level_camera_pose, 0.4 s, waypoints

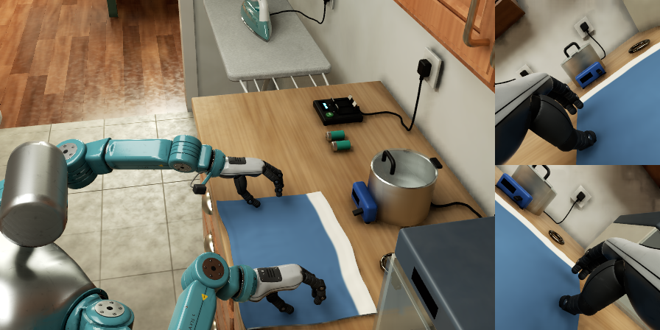R 106 862 724, 46 88 9, 87 -47 17, 41, tips 15 20 125, 21 76 125, 4 76 125. L 47 862 1040, 48 88 -5, -87 46 -19, 42, tips 15 -19 124, 21 -76 125, 4 -76 125. Camera 1806, 0 59 80, 100 0 0
R526716431546588509587453517041t500500500i500500500m500500500 L512716510548588495413546481042t500500500i500500500m500500500

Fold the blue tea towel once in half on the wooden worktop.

R520718430532594506593467518053t501488500 L506717509536593493408534480048t499506500
